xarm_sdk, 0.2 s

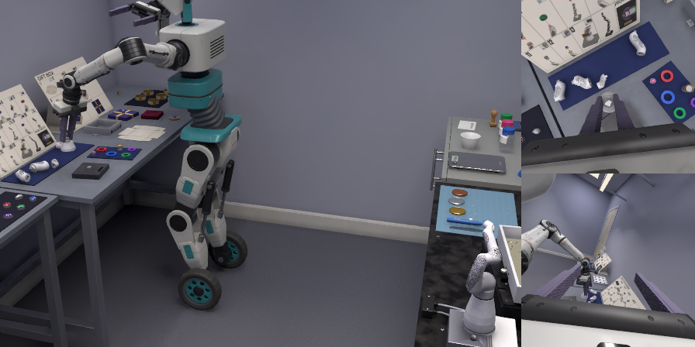R 321 87 543, 28 96 -7, 94 -26 21, 128. L 396 495 138, 29 -8 -95, -34 -94 -3, 25. Base. Camera -1066 2657 1041, 27 -88 -39, -96 -29 0
right.set_servo_cartesian([321.0, 87.3, 543.3, 107.8, -77.0, 146.2])
right.set_gripper_position(850)
left.set_servo_cartesian([395.6, 495.3, 137.9, -178.4, -17.6, -20.1])
left.set_gripper_position(164)
base.move(0.0, 0.0, 0.0)

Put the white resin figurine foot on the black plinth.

right.set_servo_cartesian([321.2, 87.2, 543.3, 108.0, -77.0, 145.9])
left.set_servo_cartesian([369.2, 498.7, 135.9, -178.8, -18.1, -29.4])
left.set_gripper_position(0)
base.move(-0.1, 0.0, 0.0)
